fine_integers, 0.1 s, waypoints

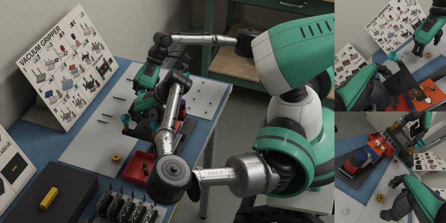R 573 -117 58, 17 0 -99, 1 100 0, 71, tips 15 4 124, 23 89 126, 6 90 125, -10 41 66, -21 39 60. L 484 76 147, -1 0 -100, -100 0 1, 50, tips 15 -13 124, 24 -78 125, 6 -78 125, -10 -43 56, -22 -41 51. Base. Camera 28 1088 1169, 27 -70 -66, -93 -37 0
57302,-11696,5778,91,29714,-22,7058,1494,376,12448,2344,8873,12556,593,8995,12521,-1019,4052,6621,-2142,3938,5959,48382,7628,14728,22194,-22114,-157,5016,1464,-1315,12428,2364,-7826,12548,599,-7837,12547,-1020,-4272,5619,-2177,-4148,5099,0,0,0

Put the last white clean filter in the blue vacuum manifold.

57286,-11817,5828,177,29705,-21,4966,1491,1578,12449,2345,7769,12557,593,7799,12522,-1021,4051,6624,-2099,3899,5930,46021,4245,14365,22205,-22158,-78,3556,1692,-4345,11798,2324,-6535,12338,603,-6170,12052,-1055,-4226,5570,-2103,-4049,5191,0,48,1
